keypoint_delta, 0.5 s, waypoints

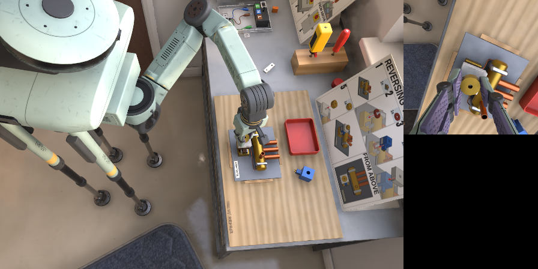R 143 948 406, 1 100 0, 89 -1 46, 27. Base. Camera 1053, 0 92 40, 100 0 0

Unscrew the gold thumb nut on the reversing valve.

R500500500525500511475500489 B499500500
